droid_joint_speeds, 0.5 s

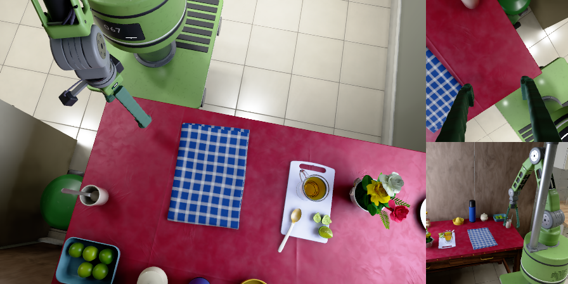R joints -16 21 129 -1 30 44, 465 110 935, 0 -1 -100, -45 -89 1, 103. Torso joints 12. Camera 701 407 1735, -23 -5 -97, -20 98 0

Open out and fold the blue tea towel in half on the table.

[-0.34, 0.23, -0.18, -0.01, -0.04, 1.02, 0.64, 0.000]
